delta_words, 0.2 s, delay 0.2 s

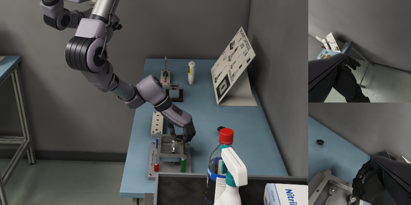R 92 769 1153, 1 100 0, 98 -1 -22, 25, tips 15 27 124, 22 67 126, 5 66 125, -12 60 121, -31 61 110. L -298 741 1899, -3 100 -10, 81 -3 -59, 96, tips 15 12 123, 26 -105 124, 5 -106 125, -16 -106 122, -40 -102 103. Base. Camera 898, 0 48 88, 100 0 0

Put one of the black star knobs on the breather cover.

R left 24 down 1 near 12 cw 1 tipleft 1 close 15t502516496i499489497m500495498r500501500l500500500 L right 0 tipaway 0
